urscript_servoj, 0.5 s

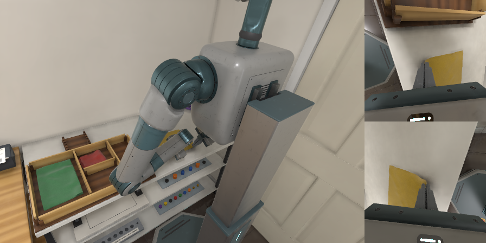R joints 31 44 -100 126 -4 -82 7, 348 -186 24, 46 1 -89, -89 -1 -46, 2. L joints 12 20 -77 116 -11 -92 -14, 351 18 22, 46 -2 -89, 89 -2 46, 1. Torso joints 929. Base. Camera -319 550 855, 62 -56 -56, -60 -79 12
servoj([0.5334, 0.7653, -1.7449, 2.1967, -0.0661, -1.4243, 0.1256]) # right
rq_move(252) # right
servoj([0.2091, 0.3448, -1.3484, 2.0231, -0.1892, -1.6109, -0.2439]) # left
rq_move(252) # left
set_torso([0.929])
set_base([0.000, 0.000, 0.0000])

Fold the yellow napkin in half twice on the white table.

servoj([0.7161, 0.8369, -1.7767, 2.1937, 0.3232, -1.1896, -0.1577]) # right
rq_move(255) # right
servoj([0.2995, 0.4573, -1.3493, 2.0872, 0.0581, -1.4373, -0.4374]) # left
rq_move(254) # left
